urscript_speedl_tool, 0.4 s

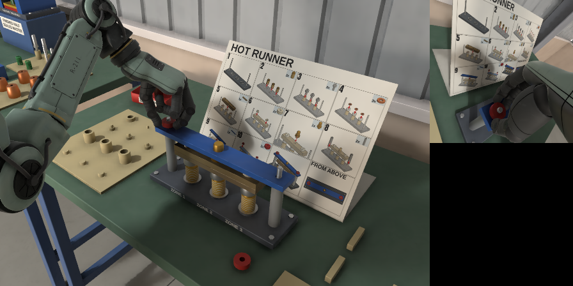R -107 439 750, 0 100 0, 100 0 -9, 25, tips 16 33 148, 32 78 150, 9 77 149, -13 50 74. Base. Camera 597, 0 56 83, 100 1 0

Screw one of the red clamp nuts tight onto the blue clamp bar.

speedl(in_tool([0.000, 0.001, 0.001, 0.00, -0.01, -0.65]), a=5)
rq_move(154)
set_thumb([0.006, -0.029, 0.003])
set_index([-0.002, 0.031, 0.003])
set_middle([-0.001, 0.034, 0.001])
set_ring([0.000, -0.002, 0.007])
set_base([0.000, 0.000, 0.000])
